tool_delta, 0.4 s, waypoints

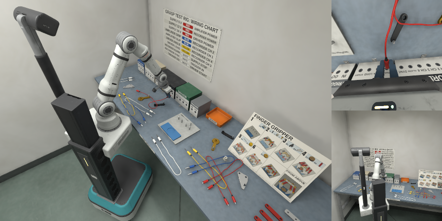R 29 912 1156, 27 94 20, -59 0 80, 12. Base. Camera 1015, 0 68 73, 100 -1 0

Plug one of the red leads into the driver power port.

R488497545500500500488 B500500500
